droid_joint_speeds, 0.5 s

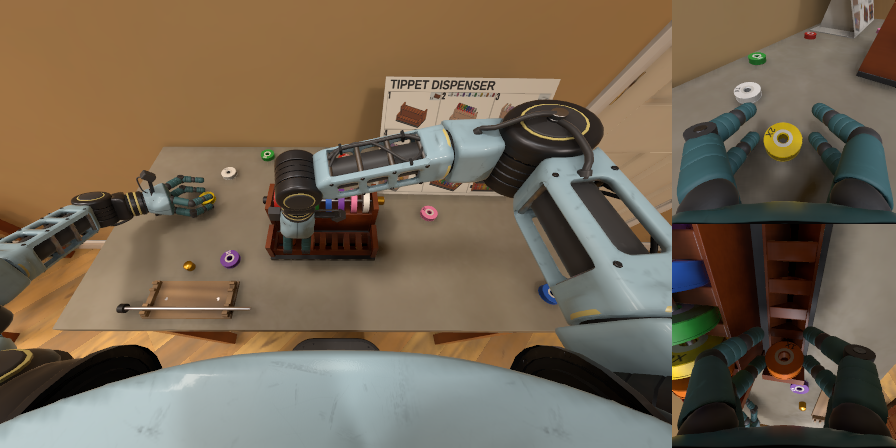R joints 92 8 -100 104 80 -72 -84, 378 92 79, 15 16 -98, -99 -4 -15, 40, tips 19 -28 131, 19 28 131, -19 28 132, -19 -28 132. L joints 37 69 -60 63 162 -58 -18, 539 386 33, 53 -76 -38, -82 -57 0, 57, tips 19 37 131, 19 -36 131, -19 -36 131, -19 37 131. Torso joints 704. Base. Head 0 58. Camera 122 3 539, 53 0 -85, 0 -100 0

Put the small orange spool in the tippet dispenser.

[-0.03, -0.02, -0.03, -0.01, -0.04, 0.03, 0.02, 0.64, 0.000, 0.000, 0.000, 0.000, 0.000, 0.000, 0.000, 0.001, -0.002, 0.000, 0.000, 0.000, 0.00, 0.00, 0.00, 0.00, 0.00, 0.00, 0.00, 0.49, 0.000, 0.000, 0.000, 0.000, 0.000, 0.000, 0.000, 0.000, 0.000, 0.000, 0.000, 0.000, 0.000, 0.000, 0.000, 0.000, 0.00, 0.00]
